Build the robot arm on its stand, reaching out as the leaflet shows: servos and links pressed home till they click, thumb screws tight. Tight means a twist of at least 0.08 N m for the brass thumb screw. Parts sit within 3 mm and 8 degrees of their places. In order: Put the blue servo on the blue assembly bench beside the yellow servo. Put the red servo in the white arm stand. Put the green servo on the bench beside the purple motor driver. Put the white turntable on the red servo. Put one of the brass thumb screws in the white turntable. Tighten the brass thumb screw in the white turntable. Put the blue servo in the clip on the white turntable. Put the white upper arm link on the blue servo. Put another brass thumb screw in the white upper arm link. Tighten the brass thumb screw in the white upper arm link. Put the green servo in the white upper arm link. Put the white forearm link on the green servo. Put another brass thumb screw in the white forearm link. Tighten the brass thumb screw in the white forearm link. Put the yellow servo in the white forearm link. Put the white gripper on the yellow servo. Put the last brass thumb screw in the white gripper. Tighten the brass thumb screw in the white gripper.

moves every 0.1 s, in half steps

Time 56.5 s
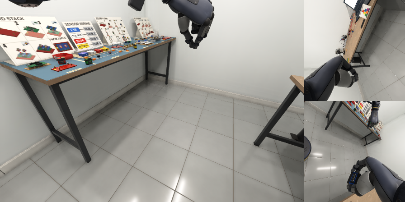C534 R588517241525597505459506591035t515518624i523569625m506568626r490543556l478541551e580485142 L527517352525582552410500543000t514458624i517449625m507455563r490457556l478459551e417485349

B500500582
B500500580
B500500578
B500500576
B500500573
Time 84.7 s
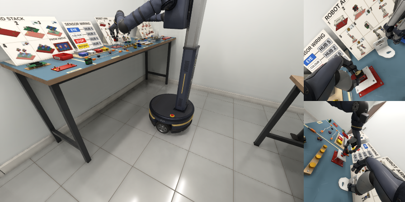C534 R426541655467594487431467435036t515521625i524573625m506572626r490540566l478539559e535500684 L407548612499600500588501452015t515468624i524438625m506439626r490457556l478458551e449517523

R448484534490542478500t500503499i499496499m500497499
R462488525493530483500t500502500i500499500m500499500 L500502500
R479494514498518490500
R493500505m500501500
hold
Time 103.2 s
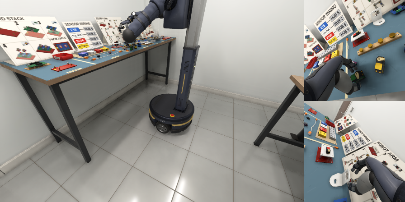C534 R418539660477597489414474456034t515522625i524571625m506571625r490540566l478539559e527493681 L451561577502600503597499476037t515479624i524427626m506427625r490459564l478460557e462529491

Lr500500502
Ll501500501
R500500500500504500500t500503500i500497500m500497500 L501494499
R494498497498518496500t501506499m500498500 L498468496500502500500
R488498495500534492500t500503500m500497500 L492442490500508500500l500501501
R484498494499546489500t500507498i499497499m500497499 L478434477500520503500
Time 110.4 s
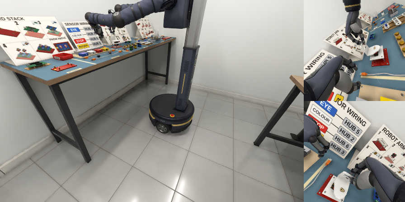C534 R400538619505600493413508548000t515539624i524553626m505554625r490543555l478542551e495482639 L380545584498597526507526404033t515477624i524429626m506429625r490459566l478461560e445507506

hold
hold
Rt505526489i496485494m500489494
R500502500t505527488i496485493m500488494
R500504500m499488493
Rt504527487i495485492 L500500500
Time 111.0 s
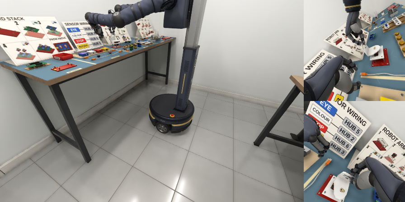C534 R400538619505600493413507548000t515539624i525553626m507554625r490543555l478542551e495482639 L380545584498597526507526404033t515477624i524429626m506429625r490459566l478461560e445507506

R503506500
hold
hold
hold
R501504501500504500500t506528487i493485493
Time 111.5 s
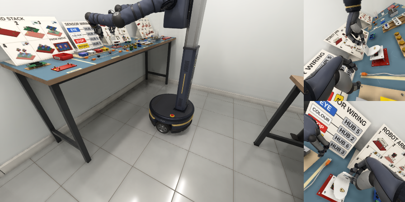C534 R400538619505600493413507548000t514539624i527552625m504553625r490543555l478542551e495482639 L380545584498597526507526404033t515477624i524429626m506429625r490459566l478461560e445507506

R503504503500508500500
hold
Ri492484492m501487493
R501502501
hold
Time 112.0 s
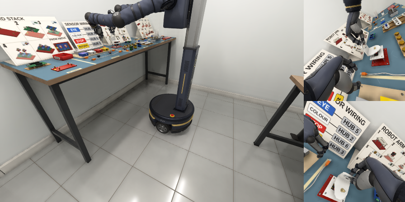C534 R400538619504600493414507551000t514539624i524552625m501554625r490543555l478542551e495482639 L379545584498597526507526404033t515477624i524429626m506429625r490459566l478461560e445507506

Ri495484493m504486492
hold
hold
R504502504499506499500i491483491m504486492
R504502504501508499500
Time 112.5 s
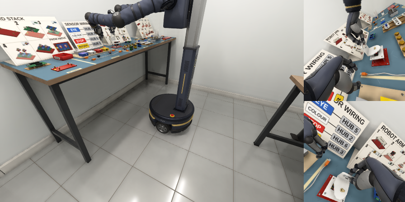C534 R400538619504600493415508552000t515538624i527551625m502553625r490543555l478542551e495482639 L380545584498597526507526404033t515477624i524429626m506429625r490459566l478461560e445507506

R503502503501506499500
R503502503i494483492m500488494
hold
hold
Rm498489494
hold
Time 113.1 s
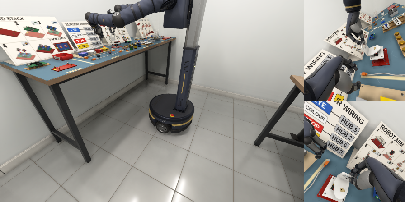C534 R400538619505600493416508554000t516538624i524552625m507554625r490543555l478542551e495482638 L380545584498597526507526404033t515477624i524429626m506429625r490459566l478461560e445507506

hold
Rm500487493
hold
R503506503e499496501
R503510503m498489494
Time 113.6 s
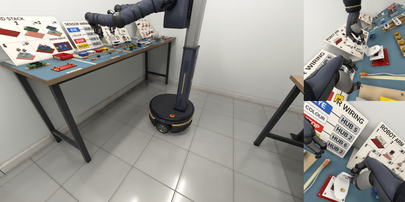C534 R400538619505600493416508554000t516539624i524552626m508554625r490543555l478542551e495482638 L380545584498597526507526404033t515477624i524429626m506429625r490459566l478461560e445507506

R503510503
R503512503
Rm500487493
R503514503
hold
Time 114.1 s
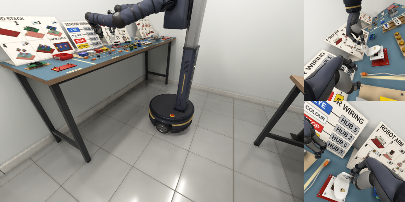C534 R400539619504600493416507554000t515539624i524552626m508554625r490543555l478542551e494482638 L380545584498597526507526404033t515477624i524429626m506429625r490459566l478461560e445508506

Rm496491496
hold
hold
R501510501500494500500t506531485i494481490m498486493
R500506500500488500500t507532484m499485492
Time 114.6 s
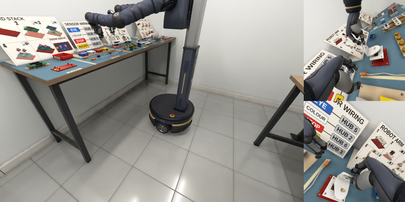C534 R400538619504600493415507552000t515539624i524552626m505554625r490543555l478542551e495482638 L380545584498597526507526404033t515477624i524429626m506429625r490459566l478461560e445508506

R500502500499486499500
R501500499499488499500m502484491
R500498497
R500496497i494480489m500486492
Rm499487493 L500498497
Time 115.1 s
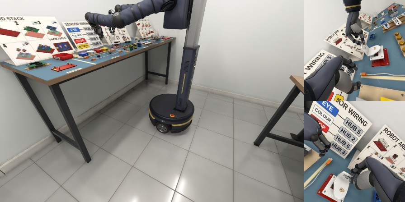C534 R400538619505600493411508546000t516538624i524552625m506553625r490543555l478542551e495482640 L380545585498597526507526404033t515477624i524429626m506429625r490459566l478461560e445508506

R501494496
Rt505533483i495480490m498489494 L501500499
Rm499487493
hold
Ri496480490
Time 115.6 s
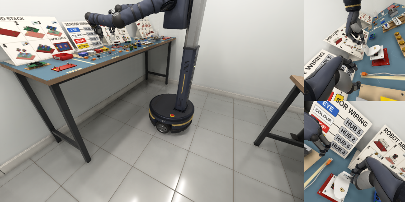C534 R400538619505600493411508545000t515539624i522553626m505553625r490543555l478542551e495482640 L379545584498597526507526404033t515477624i524429626m506429625r490459566l478461560e445508505

Ri497481490m501485491
R501494499
R501492499
L501498501
hold
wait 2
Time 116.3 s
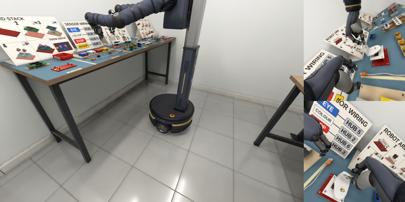C534 R400538619505600493411508545000t515539624i522553625m504553625r490543555l478542551e495482640 L379545585498597526507526404033t515477624i524429626m506429625r490459566l478461560e445508506

R501490499
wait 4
R501488499
R501486499
hold
hold
hold
R501486499t505533484
R501484499
hold
hold
